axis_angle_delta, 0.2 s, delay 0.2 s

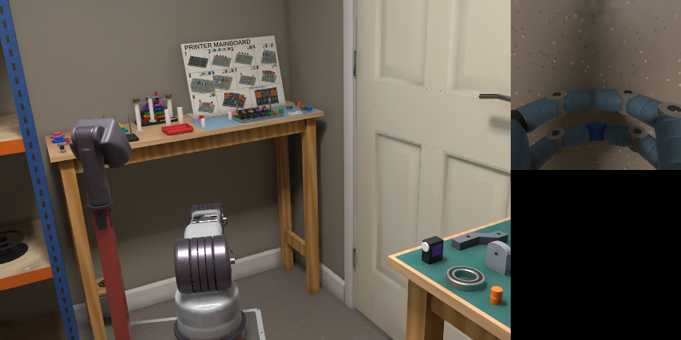R 852 -2 38, -3 0 -100, -15 99 0, 0, tips 19 -9 130, 18 4 130, -18 15 130, -18 -14 130. Base. Camera -733 -61 1272, 95 -7 -32, -9 -99 -6

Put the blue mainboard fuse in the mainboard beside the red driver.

position: 0.2 0.0 4.0; gripper: 0.0; thumb: 0.0 0.2 0.0; index: 0.0 -0.2 -0.1; middle: 0.0 -0.2 0.0; ring: 0.0 0.2 0.0
base: 0.0 0.0 0.0
